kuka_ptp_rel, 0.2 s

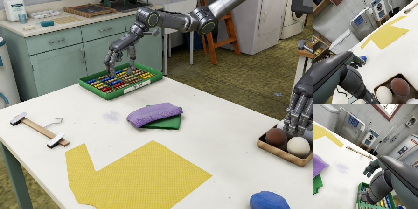R joints 36 37 68 26 -61 12, 812 -543 134, 14 -2 -99, 96 -23 14, 55, tips 18 19 148, 28 92 149, 8 92 149, -12 48 78, -26 47 71. L joints 34 -1 100 -5 -96 9, 713 159 158, 0 0 -100, -100 0 0, 114, tips 18 13 147, 25 -124 148, 5 -125 149, -15 -125 145, -33 -123 122. Torso joints 882. Camera 1521 433 614, -60 -65 -47, -73 69 -2

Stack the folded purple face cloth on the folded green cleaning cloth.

R: PTP_REL {A1 2.13, A2 2.78, A3 -9.66, A4 11.08, A5 6.70, A6 -13.92}
L: PTP_REL {A1 -0.01, A2 0.04, A3 0.01, A4 0.05, A5 0.00, A6 0.01}
